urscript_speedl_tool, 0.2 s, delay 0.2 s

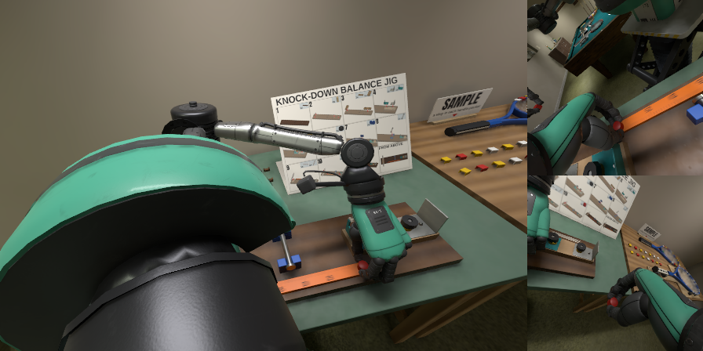R 364 306 84, 0 100 1, 31 0 95, 10, tips 14 33 124, 24 57 126, 6 59 125, -10 41 61, -21 40 55. L 147 394 179, 0 100 0, -24 0 97, 11, tips 15 -34 124, 24 -60 126, 6 -60 125, -10 -42 59, -21 -41 54. Base. Head 66 36. Camera 441, -8 63 77, 99 13 0

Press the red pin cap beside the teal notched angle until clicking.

speedl(in_tool([0.000, 0.000, 0.000, 0.00, 0.00, 0.00]), a=5) # right
rq_move(255) # right
set_thumb([0.005, 0.000, 0.000]) # right
set_index([0.000, 0.000, 0.000]) # right
set_middle([0.000, 0.000, 0.000]) # right
set_ring([0.000, 0.000, 0.000]) # right
set_little([0.000, 0.000, 0.000]) # right
speedl(in_tool([0.000, 0.000, 0.000, 0.00, 0.00, 0.00]), a=5) # left
rq_move(208) # left
set_thumb([0.000, 0.011, 0.000]) # left
set_index([0.001, -0.012, 0.001]) # left
set_middle([-0.002, -0.011, 0.001]) # left
set_ring([0.000, 0.000, 0.000]) # left
set_little([0.000, 0.000, 0.000]) # left
set_base([0.000, 0.000, 0.00])
set_head([0.00, 0.00])
